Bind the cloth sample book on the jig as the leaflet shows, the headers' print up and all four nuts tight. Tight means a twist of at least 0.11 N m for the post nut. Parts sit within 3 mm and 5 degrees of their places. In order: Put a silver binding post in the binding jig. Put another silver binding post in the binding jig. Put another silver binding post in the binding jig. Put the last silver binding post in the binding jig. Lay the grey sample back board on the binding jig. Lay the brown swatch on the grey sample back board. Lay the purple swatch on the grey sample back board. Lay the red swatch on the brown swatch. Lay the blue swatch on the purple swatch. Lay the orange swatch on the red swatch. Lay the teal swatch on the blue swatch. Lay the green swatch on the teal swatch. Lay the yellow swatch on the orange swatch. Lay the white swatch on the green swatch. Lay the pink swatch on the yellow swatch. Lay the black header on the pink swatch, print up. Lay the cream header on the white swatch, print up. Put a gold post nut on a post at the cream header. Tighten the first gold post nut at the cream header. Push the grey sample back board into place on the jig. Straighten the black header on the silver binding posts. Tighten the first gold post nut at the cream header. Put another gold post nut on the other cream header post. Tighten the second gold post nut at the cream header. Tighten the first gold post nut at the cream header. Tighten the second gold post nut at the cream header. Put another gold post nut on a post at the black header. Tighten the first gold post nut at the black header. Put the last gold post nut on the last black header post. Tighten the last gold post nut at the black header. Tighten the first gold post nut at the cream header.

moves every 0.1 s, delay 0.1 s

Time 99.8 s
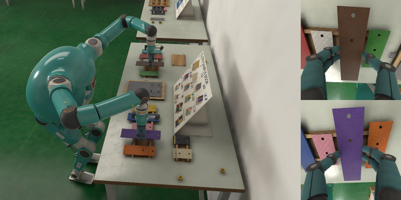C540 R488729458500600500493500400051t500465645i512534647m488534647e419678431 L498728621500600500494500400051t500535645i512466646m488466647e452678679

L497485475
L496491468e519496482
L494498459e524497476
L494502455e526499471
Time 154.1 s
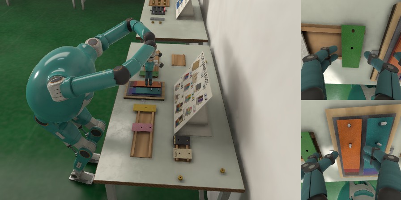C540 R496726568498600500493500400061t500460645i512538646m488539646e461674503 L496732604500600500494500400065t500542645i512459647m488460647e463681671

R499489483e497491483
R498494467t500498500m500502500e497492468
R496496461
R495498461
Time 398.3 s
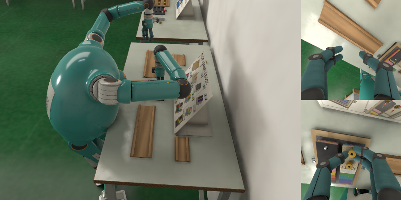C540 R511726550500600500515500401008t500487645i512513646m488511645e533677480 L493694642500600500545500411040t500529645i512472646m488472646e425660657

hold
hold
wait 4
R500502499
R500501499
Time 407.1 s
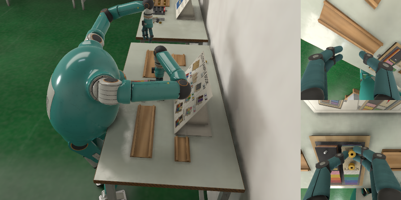C540 R510727550499600500491500400008t500487644i512513646m488512646e533678480 L493694643500600500545500411040t500529645i512472646m488472646e425660657

R502500499500550500500e500500498
R501500498500551500500e500499498
R501500498500551500500
R501500499500550500500
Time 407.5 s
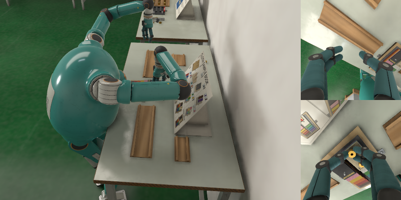C540 R511727550499600500426500433008t500487644i512513646m488512646e533678479 L493694643500600500545500411040t500529645i512472646m488472646e425660657

R501500499500550500500
R500500498500550500500
R500500498500551500500
R500500499500551500500
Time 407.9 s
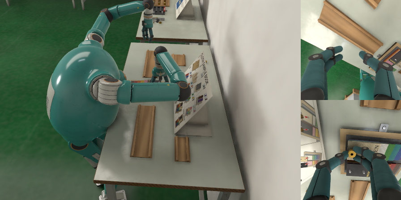C540 R511727550500600501400500503008t500487644i512513646m488512646e533680479 L493694643500600500545500411040t500529645i512472646m488472646e425660657

R499500499500551500500
R499500499500550500500e500500500
R499500500500550500500e502488499
R499500500500551500500e502487499
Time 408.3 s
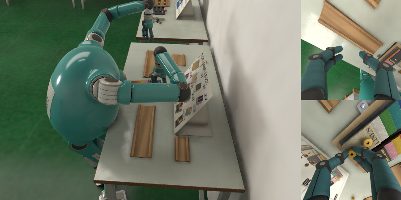C540 R511727549500600501430500572008t500487644i512513646m488512646e533681478 L493694643500600500545500411040t500529645i512472646m488472646e425660657

R498500500500551500500e500496500
R498500500500550500500e500501501
R498500500500550500500
R499499501500551500500
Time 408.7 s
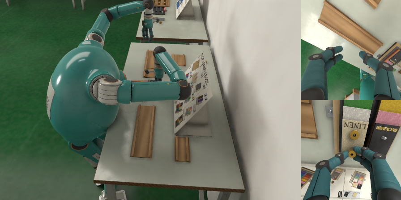C540 R511727549501600500500500600008t500487644i512513646m488512646e533678479 L493694642500600500545500411040t500529645i512472646m488472646e425660657

R499499501500551500500
R499499501500550500500
R499499501501550500500
R499500501501550500500t500507497m500493497
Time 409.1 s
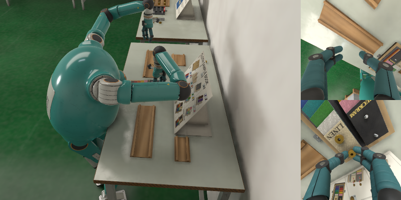C540 R510727549501600499570500572008t500487644i512513646m488512646e533679480 L493694643500600500545500411040t500529645i512472646m488472646e425660657

R500500501500551500500e500497501
R500500501499551500500e501486501
R500500501500550500500e501488500
R501500501500551500500
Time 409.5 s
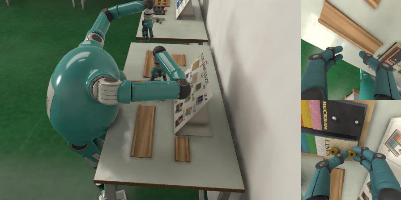C540 R510727550501600499600500503008t500486644i512513646m488511645e533678480 L493694643500600500545500411040t500529645i512472646m488472646e425660657

R501500501500551500500
R501500501500549500500
R501500501500540500500
R501500500500529500500
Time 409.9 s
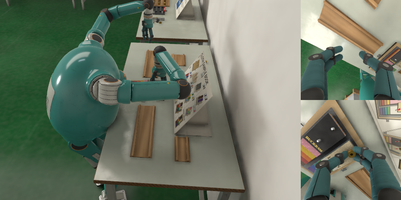C540 R510727550500600499576500435008t500486644i512513645m488511645e533678480 L493694643500600500545500411040t500529645i512472646m488472646e425660657

R501500500500515500500
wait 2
R500500500500500500500t500506498i500495498m500496498
Rt500502499i500498499m500498499
Rt500499500i500501500m500501500
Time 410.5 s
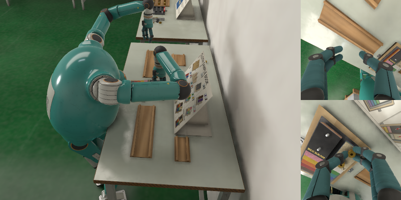C540 R510727550499600499562500421009t500486645i512513645m488511645e533679480 L493694643500600500545500411040t500529645i512472646m488472646e425660657

Rt500498500i500502500m500502500
Rt500497500i500503500m500503500
Rt500497500i500503500m500503500
hold
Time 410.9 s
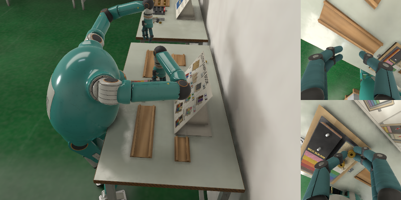C540 R510727550499600499562500422013t500484645i512515646m488513645e533679480 L493694643500600500545500411040t500529645i512472646m488472646e425660657

Rt500499500
Rt500499500i500502500m500503500
Rt500498501i500502501m500503501
Ri500502501m500503501
R500499501i500502501m500502501
hold
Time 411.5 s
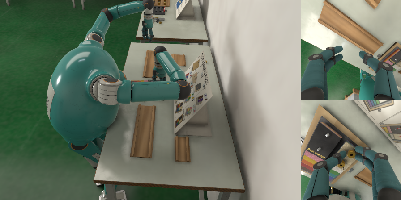C540 R510727550499600499562500422021t500480646i512518646m488518646e533679480 L493694643500600500545500411040t500529645i512472646m488472646e425660657

R500500500m500501500
hold
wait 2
R500500500500490500500
R500499500500477500500
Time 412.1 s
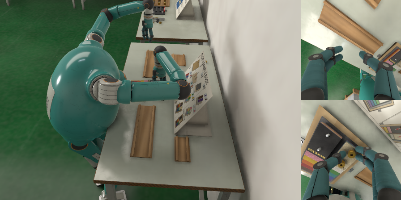C540 R510727550499600499563500423022t500480646i512519647m488519646e533678480 L493694643500600500545500411040t500529645i512472646m488472646e425660657

R500499500500464500500
R500499499500455500500e501494499
R500499499500451500500
R500499499500450500500
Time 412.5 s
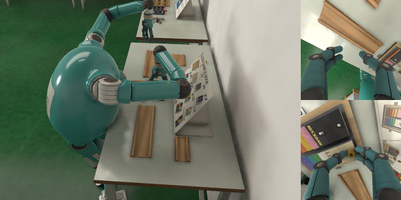C540 R510726550500600499595500470022t500480646i512519647m488519646e533677480 L493694643500600500545500411040t500529645i512472646m488472646e425660657

R500499499500449500500
R501498499500449500500
R501499499500450500500
R500499499500450500500
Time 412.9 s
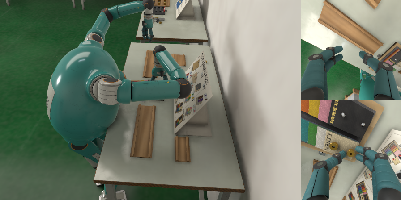C540 R511726550501600499589500545022t500480646i512519647m488519646e533676480 L493694643500600500545500411040t500529645i512472646m488472646e425660657

R500500499500449500500e500496498
R500500500500449500500e500495498
R500500500500449500500
R501501500500450500500
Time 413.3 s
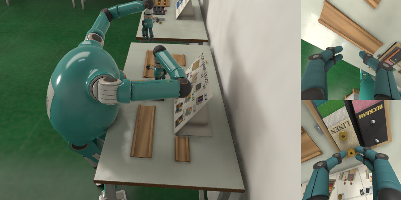C540 R511726549501600500532500595022t500480646i512519647m488519646e533675479 L493694643500600500545500411040t500529645i512472646m488472646e425660657

R501500500500450500500
R501500500500450500500
R501500500500449500500
R500500500500449500500
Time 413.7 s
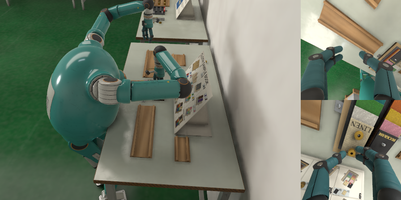C540 R511726549501600501458500591022t500480646i512519647m488519646e534675478 L493694643500600500545500411040t500529645i512472646m488472646e425660657

R500500500500449500500
R500500501500450500500
R500500501500450500500
R500500501500450500500e501495501
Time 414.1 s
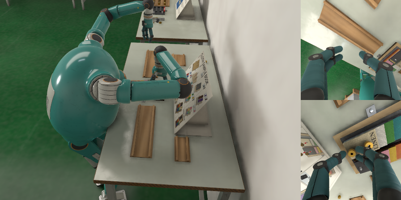C540 R511726550500600501407500536022t500480646i512519647m488519646e534675478 L493694643500600500545500411040t500529645i512472646m488472646e425660657

R500500501500449500500
R500500500499449500500
R500500501500450500500
R501501501500450500500
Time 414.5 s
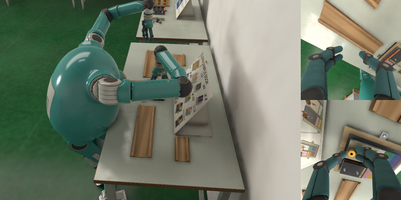C540 R511726550499600500408499461022t500480646i512519647m488519646e534674479 L493694643500600500545500411040t500529645i512472646m488472646e425660657

R501501500500450500500
R500501500500449500500
R499502501500449500500
R499502501500451500500e500497501
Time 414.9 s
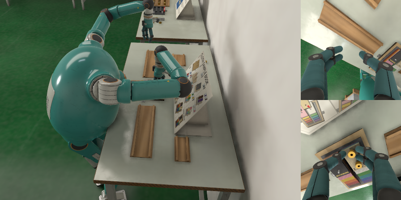C540 R511726550499600500461499408022t500480646i512519647m488519646e534674479 L493694643500600500545500411040t500529645i512472646m488472646e425660657

R499501501500461500500
R500500501501472500500
R500501500501484500500
hold
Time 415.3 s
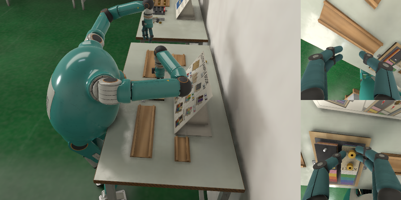C540 R511727550499600500513500401022t500480646i512519647m488519646e534674480 L493694643500600500545500411040t500529645i512472646m488472646e425660657

hold
Rt500505500i500496500m500496500
Rt500506500i500495500
Rt500506500i500495500m500496500
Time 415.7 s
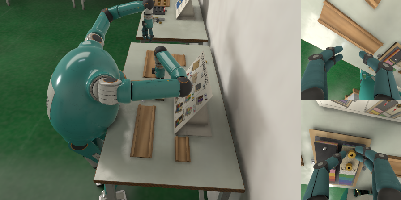C540 R511727550499600500515500401019t500482646i512518647m488518646e534674479 L493694643500600500545500411040t500529645i512472646m488472646e425660657

Ri500495500m500495500
Rt500504498i500498499m500498499
Rt500507497i500496498m500495498
hold
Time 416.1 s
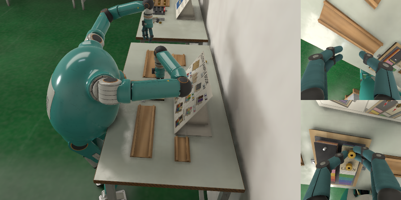C540 R511727550499600500515500401012t500486646i512513646m488516647e534674479 L493694643500600500545500411040t500529645i512472646m488472646e425660657

Rt500508497i500495498m500493498
R500500500500502500500i500496499
R500499500500511500500
R500499500500522500500i500497499
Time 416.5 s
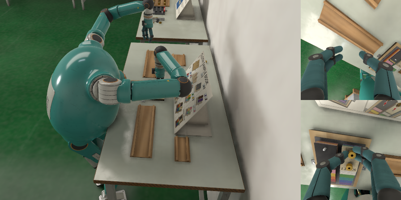C540 R511727550499600500511500401010t500487645i512512646m488515646e534674479 L493694643500600500545500411040t500529645i512472646m488472646e425660657

R501500500500535500500
R501500499500545500500
R501499499500549500500
R501500499500550500500e500498499
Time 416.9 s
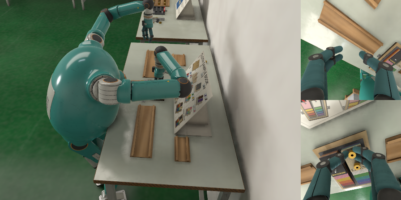C540 R511727550499600500456500410010t500487645i512512646m488515646e534675479 L493694643500600500545500411040t500529645i512472646m488472646e425660657

R501500499500551500500t500508497i500495498m500492497
R500500498500551500500t500509496m500491497
R500500498500550500500i500494498
R500499499500551501500
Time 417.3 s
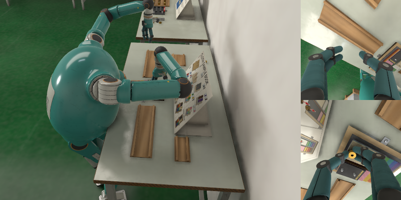C540 R511727550500600501406500466009t500487645i512512646m488515646e534675478 L493694643500600500545500411040t500529645i512472646m488472646e425660657

R500499499500551501500
R500499499500551500500
R500499499500550500500e500497500
R499499499500550500500
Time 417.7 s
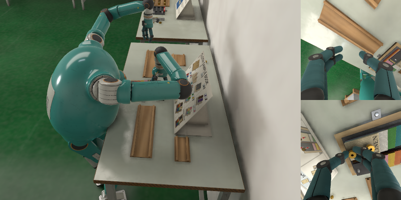C540 R511727549500600501409499541009t500488645i512512646m488515646e534676478 L493694643500600500545500411040t500529645i512472646m488472646e425660657

R499499499500550500500t500507497i500496499m500492497
R499499500500551500500t500506498m500493497
R499499500500551500500t500507497m500492497
R499499500500551500500t500506497m500493497
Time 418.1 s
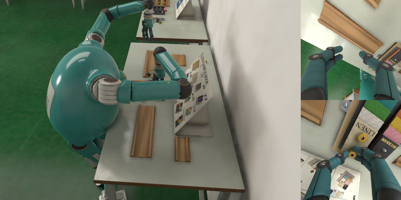C540 R511727549501600501463499593009t500487645i512512646m488515646e534676478 L493694643500600500545500411040t500529645i512472646m488472646e425660657

R499500500500550500500t500508497m500493497
R499500501500550500500i500495498m500492497e500499502
R499499501500550500500m500493497
R499499501500551500500t500507498i500497499m500494498
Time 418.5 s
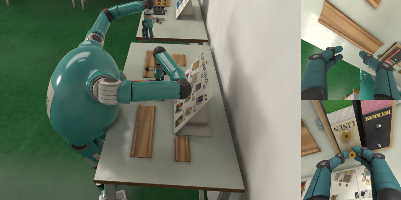C540 R510727549501600500537499593009t500487645i512512646m488514646e534676479 L493694643500600500545500411040t500529645i512472646m488472646e425660657

R500499501500551500500t500508497i500496499m500493498
R500499501500551500500t500509496i500495498m500492497
R500500501500550500500
R501500501500550500500t500507496i500496498m500493497
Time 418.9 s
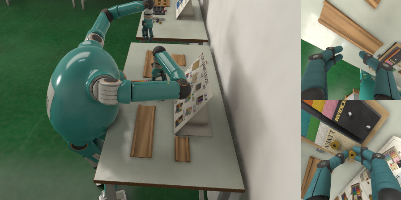C540 R510727550501600499592499540009t500487645i512512646m488514646e533677480 L493694643500600500545500411040t500529645i512472646m488472646e425660657

R501499501500551500500e500499500
R501499501500551500500t500509496i500495498m500493497
R501499501500551500500m500492497
R501499501500549500500
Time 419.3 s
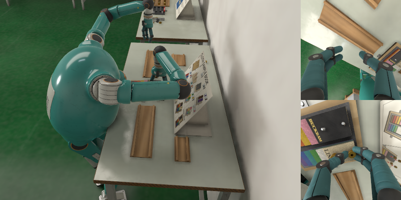C540 R510727550500600499594500465009t500487645i512512646m488514646e533678480 L493694643500600500545500411040t500529645i512472646m488472646e425660657

R501499500500540500500
R500499500500528500500
R500499500500515500500
hold
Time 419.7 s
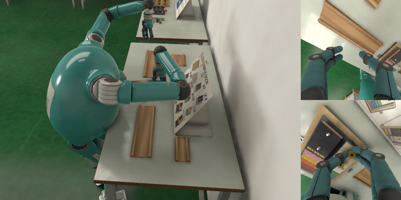C540 R510727550499600499563500423009t500487645i512512646m488514646e533680480 L493694643500600500545500411040t500529645i512472646m488472646e425660657

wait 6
Rt500505498i500498499m500496498
Rt500501500i500499500m500499500
Rt500498500i500502500m500502500
Rt500497500i500503500m500503500
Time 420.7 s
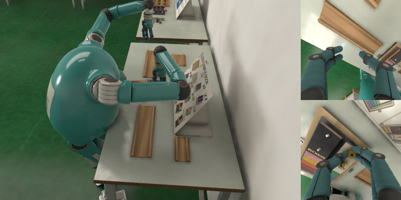C540 R510727550499600499562500422010t500486645i512512646m488514646e533680480 L493694643500600500545500411040t500529645i512472646m488472646e425660657

Rt500497500i500504500m500504500
Rt500497500i500504500
Rt500497500
Ri500503500
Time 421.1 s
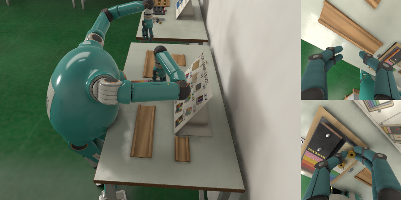C540 R510727550499600499562500422018t500482645i512516646m488518646e533680480 L493694643500600500545500411040t500529645i512472646m488472646e425660657

Rt500498500m500501500
hold
R500499500
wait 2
Ri500501500
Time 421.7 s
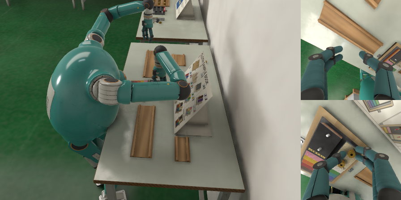C540 R510726550499600499562500422022t500480645i512519646m488519646e533679480 L493694643500600500545500411040t500529645i512472646m488472646e425660657

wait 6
R499500499500490500500
R499499499500477500500
R499499500500464500500
R500499500500455500500e501494499
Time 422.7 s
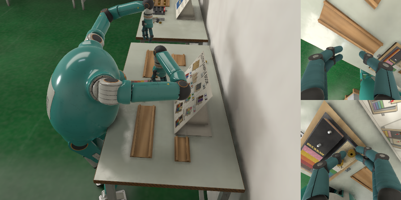C540 R510726550499600499574500433022t500480645i512520646m488519646e533679480 L493694643500600500545500411040t500529645i512472646m488472646e425660657

R500499499500451500500
R500499499500450500500
R500499499500450500500
R501499499501450500500
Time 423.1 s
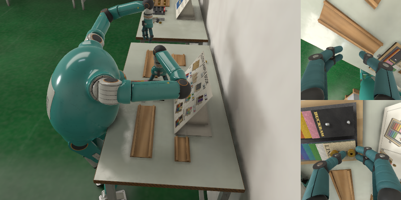C540 R510726550500600499600500499022t500480645i512520646m488519646e533677480 L493694643500600500545500411040t500529645i512472646m488472646e425660657

R501499499500449500500
R500500499500450500500
R500500500500450500500
R500500500500449500500e500495498
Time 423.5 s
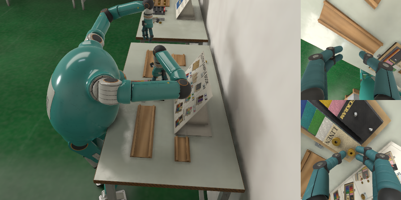C540 R510726549501600500573500568022t500480645i512520646m488519646e533677479 L493694643500600500545500411040t500529645i512472646m488472646e425660657

R500500500500450500500
R501500499500450500500
R501501499500449500500
R501500500500450500500
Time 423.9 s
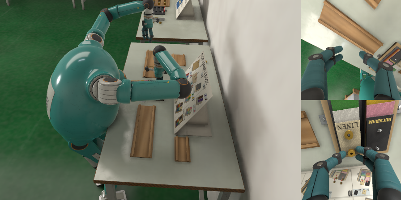C540 R510726549501600500505500600022t500480645i512520646m488519646e533676479 L493694643500600500545500411040t500529645i512472646m488472646e425660657

R501499501500450500500
R501499501500449500500
R500499501500449500500
R500500500500450500500
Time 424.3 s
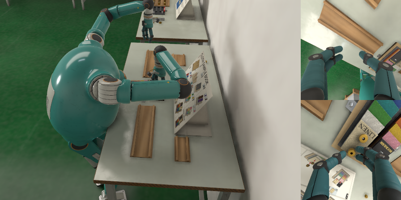C540 R511726550500600501434499575022t500480645i512520646m488519646e533675478 L493694643500600500545500411040t500529645i512472646m488472646e425660657

R500500501500450500500
R500501501500450500500e501496501
R500501501500449500500
R500500500500449500500
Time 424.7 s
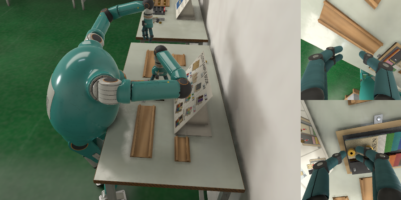C540 R511726550499600501400499508022t500480645i512520646m488519646e534675479 L493694643500600500545500411040t500529645i512472646m488472646e425660657

R500500500500450500500
R500501500500450500500
R500501500500450500500
R500501501500449500500
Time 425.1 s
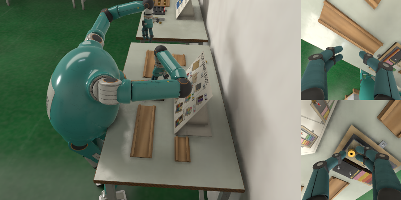C540 R511726550499600500422499437022t500480645i512520646m488519646e534675479 L493694643500600500545500411040t500529645i512472646m488472646e425660657

R500501501500450500500e500497501
R500501501501451500500e500496500
R500501500501460500500
R499501500500472500500
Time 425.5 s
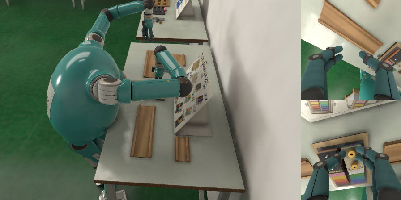C540 R511726550499600500487500401022t500480645i512520646m488519646e534674479 L493694643500600500545500411040t500529645i512472646m488472646e425660657

R500501500500485500500
R500500500
hold
Rt500504500i500497500m500497500
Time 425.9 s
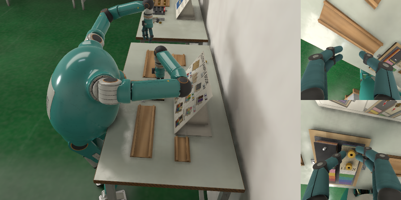C540 R511727550499600500514500401022t500480645i512520646m488519646e534674479 L493694643500600500545500411040t500529645i512472646m488472646e425660657

Rt500505500i500496500m500496500
Rt500505500
Rt500504500i500496500m500496500
Rt500500499i500496500m500496500
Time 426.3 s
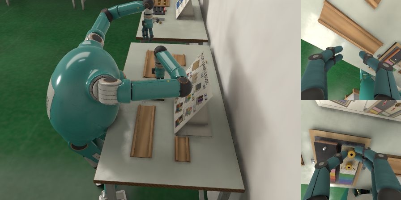C540 R510727550499600500514500401015t500484646i512517646m488516646e534674479 L493694643500600500545500411040t500529645i512472646m488472646e425660657

Rt500503499i500499500m500499500
Rt500507497i500497499m500496498
Rt500512495i500495497m500494497
Rt500511496m500493497
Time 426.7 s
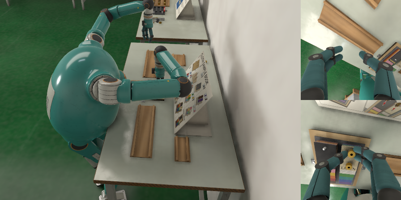C540 R510727550499600500514500401013t500485645i512514646m488515647e534674479 L493694643500600500545500411040t500529645i512472646m488472646e425660657

Ri500494498m500492497
R500500500500502500500t500506498i500497499m500494498
R500500500500510500500
R501500500500522500500
